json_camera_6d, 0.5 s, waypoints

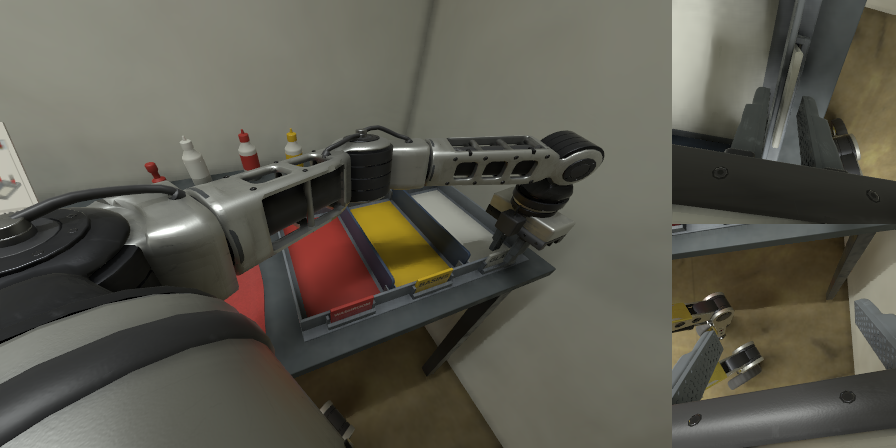R 354 101 162, -25 29 92, 89 -30 33, 110. L 345 55 469, 10 72 69, 34 63 -70, 24. Base. Head 42 42. Camera 1229, 0 -74 -67
{"right": {"position": [0.354, 0.101, 0.162], "rotation": [-0.376, -0.907, 0.189, 0.894, -0.300, 0.334], "gripper": 0.110}, "left": {"position": [0.345, 0.055, 0.469], "rotation": [0.935, -0.306, 0.181, 0.341, 0.628, -0.699], "gripper": 0.024}, "base": [0.000, 0.000, 0.000], "head": [0.733, 0.733]}

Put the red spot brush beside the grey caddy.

{"right": {"position": [0.354, 0.101, 0.162], "rotation": [-0.376, -0.907, 0.189, 0.894, -0.300, 0.334], "gripper": 0.110}, "left": {"position": [0.346, 0.053, 0.466], "rotation": [0.935, -0.306, 0.181, 0.341, 0.628, -0.699], "gripper": 0.024}, "base": [0.000, 0.000, 0.000], "head": [0.732, 0.733]}
